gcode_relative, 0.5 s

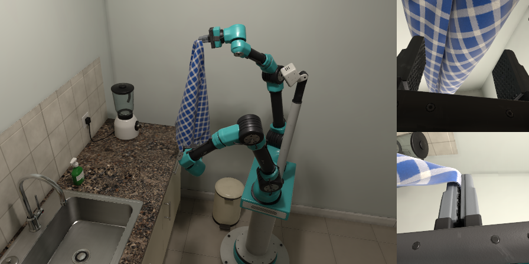R 508 70 1675, 96 18 -23, 23 4 97, 2. L 468 252 1140, 43 -90 4, 90 43 0, 80. Camera 13 1561 2135, 26 -80 -55, -94 -34 5

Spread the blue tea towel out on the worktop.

T1 G91 G1 X0.0 Y0.0 Z0.0 A0.0 B0.0 C0.0 S0.0
